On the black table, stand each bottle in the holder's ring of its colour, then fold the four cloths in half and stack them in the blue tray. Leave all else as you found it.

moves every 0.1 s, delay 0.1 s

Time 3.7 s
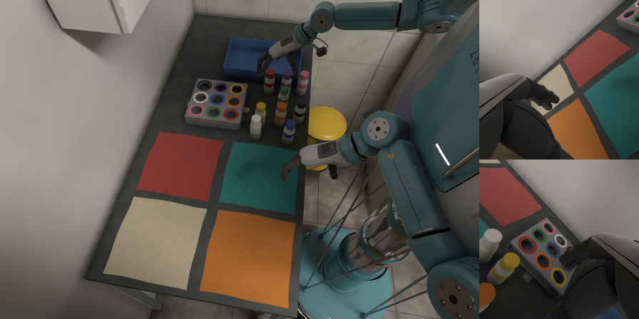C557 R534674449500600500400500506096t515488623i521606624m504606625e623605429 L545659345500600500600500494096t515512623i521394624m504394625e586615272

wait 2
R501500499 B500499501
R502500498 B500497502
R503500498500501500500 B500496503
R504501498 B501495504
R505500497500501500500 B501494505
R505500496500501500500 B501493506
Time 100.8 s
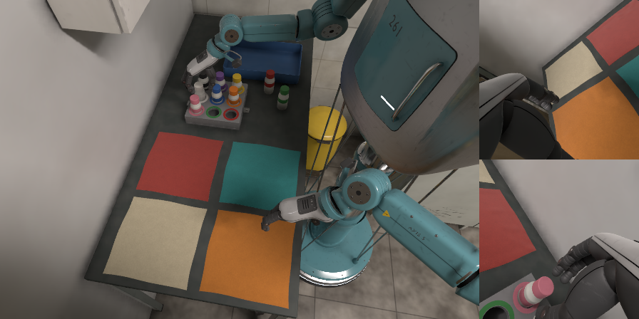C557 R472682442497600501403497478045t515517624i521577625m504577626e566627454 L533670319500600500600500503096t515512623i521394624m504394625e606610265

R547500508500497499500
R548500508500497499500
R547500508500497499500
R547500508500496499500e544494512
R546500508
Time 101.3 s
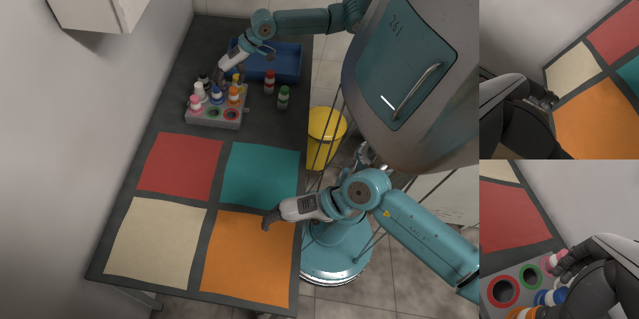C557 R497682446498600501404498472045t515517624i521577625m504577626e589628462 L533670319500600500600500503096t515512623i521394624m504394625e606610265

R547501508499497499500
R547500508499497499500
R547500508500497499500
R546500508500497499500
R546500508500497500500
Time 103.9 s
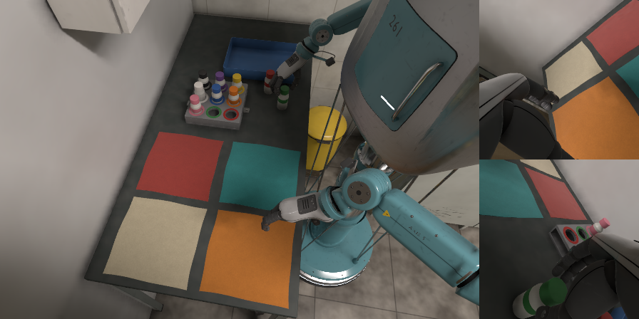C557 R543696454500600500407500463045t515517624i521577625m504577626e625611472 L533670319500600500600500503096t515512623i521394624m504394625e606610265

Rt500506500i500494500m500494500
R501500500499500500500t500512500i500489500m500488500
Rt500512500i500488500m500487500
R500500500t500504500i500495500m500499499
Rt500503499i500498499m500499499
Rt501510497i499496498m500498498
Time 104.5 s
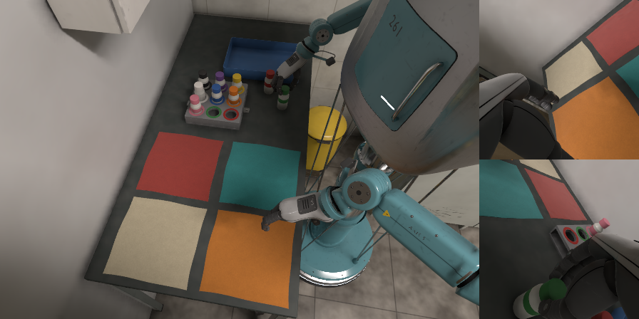C557 R543696454500600499407500463027t515525625i521567626m504568626e625610472 L533670319500600500600500503096t515512623i521394624m504394625e606610265

Rt501512497i499493498m500496499
Rt501508498i499495499m500497499
Rt500509498i500493499m500495499
hold
hold
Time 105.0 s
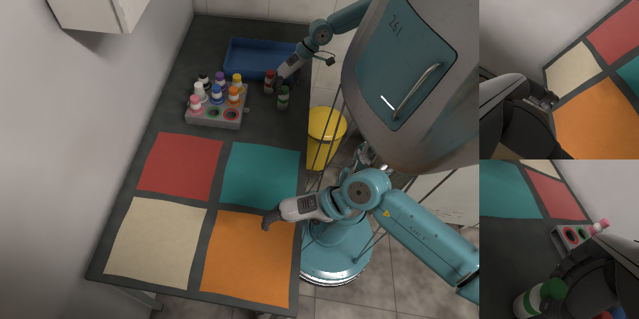C557 R543696454500600499407500463025t515527624i521567625m504567625e625611472 L533670319500600500600500503096t515512623i521394624m504394625e606610265

hold
R500496500
R500492500
R500486500
R500482500
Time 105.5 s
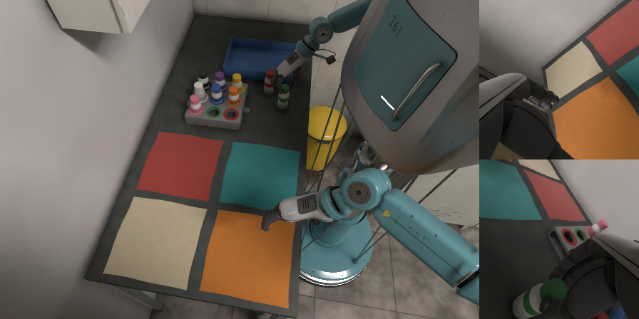C557 R543694454500600500407500463025t515527624i521566625m504567625e626610472 L533670319500600500600500503096t515512623i521394624m504394625e606610265

R501477500
R500472500
R500466500e511491500
R499461500
R497458499500499500500t501510498
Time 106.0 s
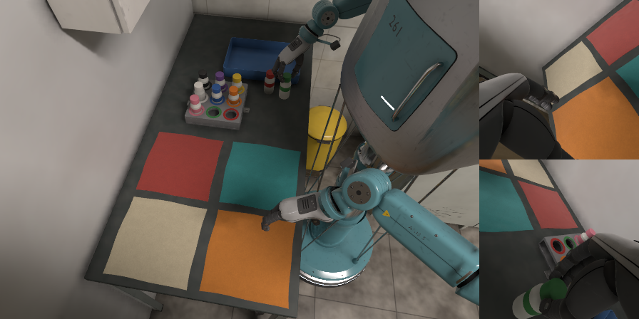C557 R543679454500600500407500463025t515527624i521566625m504567625e630606473 L533670319500600500600500503096t515512623i521394624m504394625e606610265

R492459498500497500500t501512497i499492497
R477471494500497500500t501513496m501495498
R463486491500497500500t501514496i499491497
R455496489500497500500t501512497i500493498
R454499489500496500500t501509498i500495499m500496499
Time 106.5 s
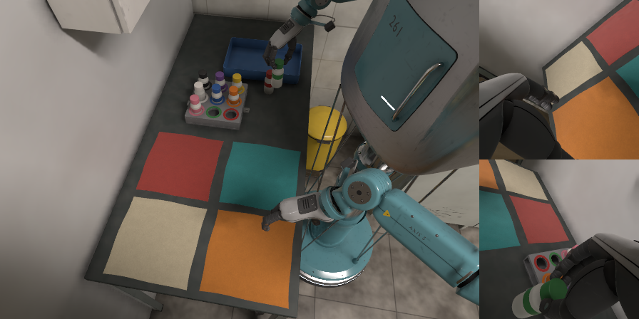C557 R532665451500600500409500459025t515527624i521566625m504567625e625607478 L533670319500600500600500503096t515512623i521394624m504394625e606610265

R454500489500496500500t501510498i500494499e451522502
R454500489500497500500t501512497i500493498
R454500488500497500500t501513497i500492498m500495498
R454499488500497500500t501514497i499491498m500494498
R454499489500497501500t501515496
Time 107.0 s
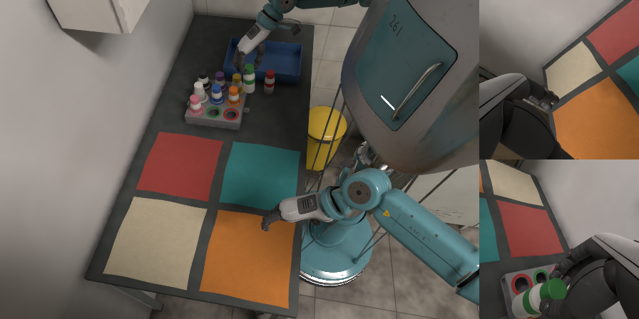C557 R508665445500600500412500453025t515527624i522566625m504567625e599617479 L533670319500600500600500503096t515512623i521394624m504394625e606610265

R454500489500497501500
R454500489500497500500
R456502489500497500500
R464511491500497501500e466504483
R474522493500498501500
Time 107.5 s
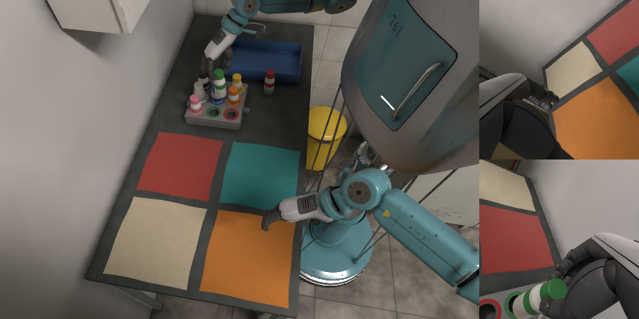C557 R484666440501600500414501449024t515527624i521566625m504567625e574620474 L533670319500600500600500503096t515512623i521394624m504394625e606610265

R486528496
R495529499
R500526500
R501521500
R500515500t500512497i500492498
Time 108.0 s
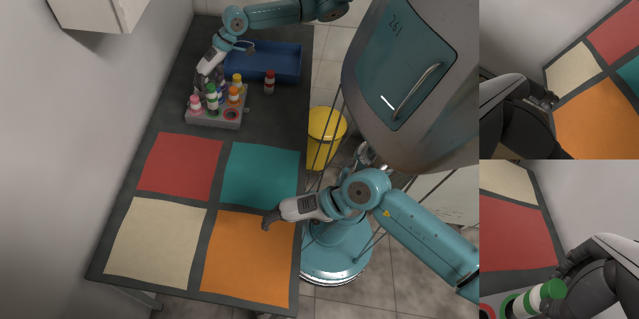C557 R479679438500600500415500448024t515527624i521566625m504567625e567622468 L533670319500600500600500503096t515512623i521394624m504394625e606610265

R500510500t500509498i500494498m501495498
R500505500
hold
hold
hold
R500502501
